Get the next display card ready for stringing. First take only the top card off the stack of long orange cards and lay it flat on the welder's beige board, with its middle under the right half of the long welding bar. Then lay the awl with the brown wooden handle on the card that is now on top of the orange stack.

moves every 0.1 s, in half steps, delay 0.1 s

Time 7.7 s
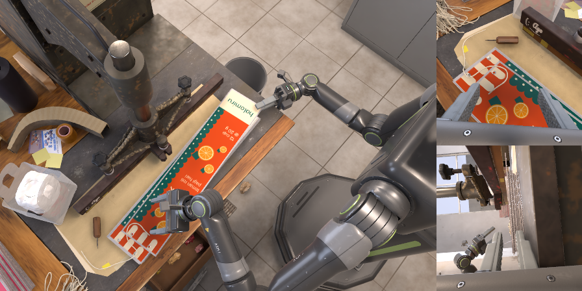C569 R541799399411502455501600502018e647796378 L459776299428570498498500600080e532757238

R502498500500500500482
hold
hold
hold
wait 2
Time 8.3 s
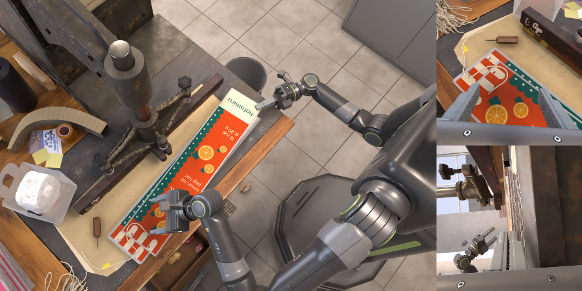C569 R541799399411502455501600502001e647796378 L459776299428570498498500600080e532757238

R504500502
R512500513
R519500526
R529500539
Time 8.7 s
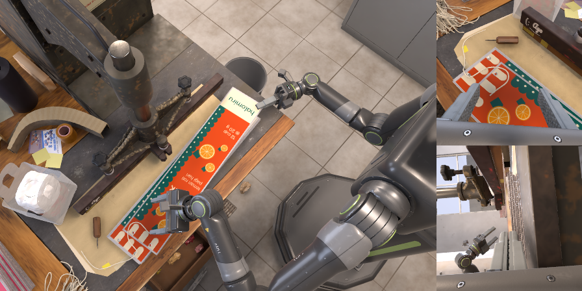C569 R542799401411501455501600501001e648796379 L459776299428570498498500600080e532757238

R536500550
R539498556
R539498556
R537500558
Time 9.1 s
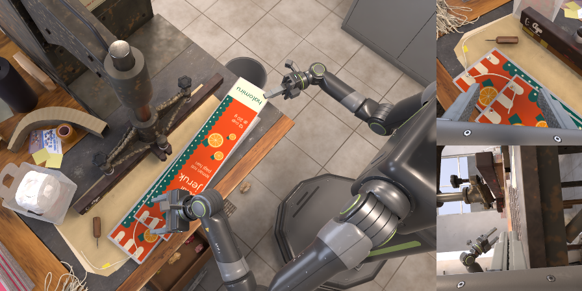C569 R550799412411501455501600501001e654796388 L459776300428570498498500600080e532757238

R528500561
R493498559502502500500
R456500554502504500500
R440500550
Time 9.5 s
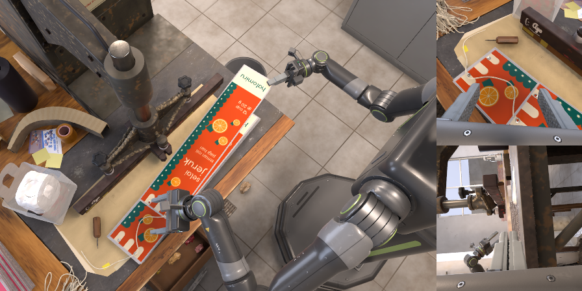C569 R551799425410501456500600501001e656793400 L460776300428570498498500600080e532756238

R435498548500504498500
R437498548500506498500
R441498545502506500500
R452500538
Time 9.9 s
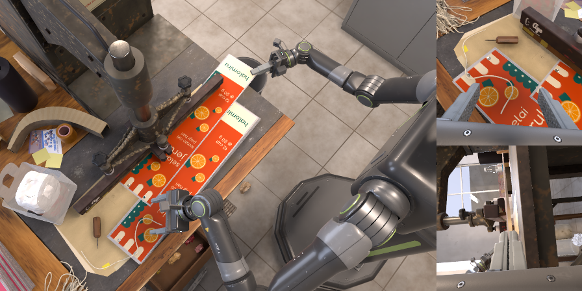C569 R536799436409501458500600501001e642786410 L459776300428570498498500600080e532756238

R465506526500504500500
R482516514
R495520505
R502518500
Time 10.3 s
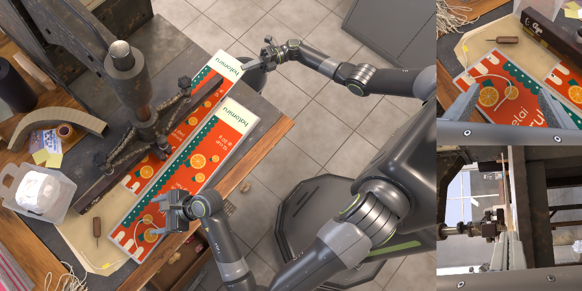C569 R529802441408501460501600501001e632778417 L459776299428570498498500600080e532756238

R504512500
R504506500
R504500500500500500500
hold
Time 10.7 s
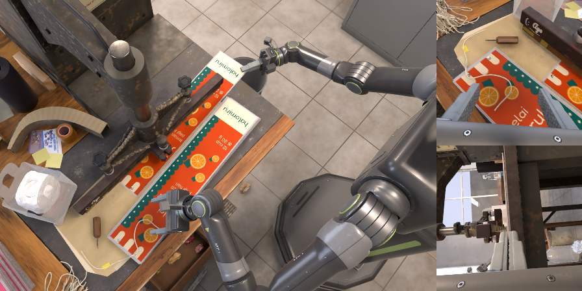C569 R529804441408500460500600500001e630776418 L459776299428570498498500600080e532756238

hold
R504498500500500500539
hold
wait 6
R502498498
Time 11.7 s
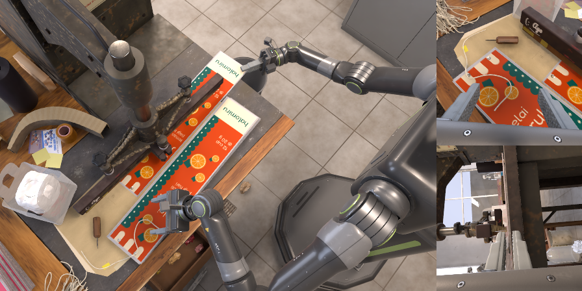C569 R529804441408500460500600500016e630776418 L459776299428570498498500600080e532756238

hold
hold
hold
R506498499 L496500498500498500500
